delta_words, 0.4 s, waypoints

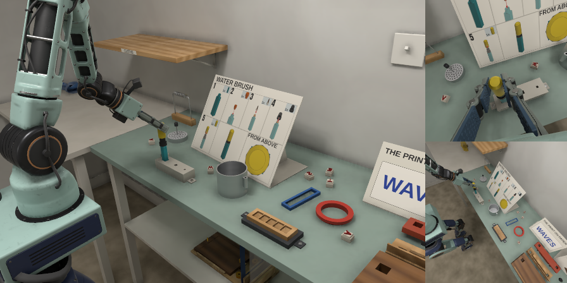R -210 473 1142, 58 69 43, 60 0 -80, 24. Base. Camera 638, -3 43 90, 100 7 0

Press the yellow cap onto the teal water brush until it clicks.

R left 1 down 8 close 6 B500500500
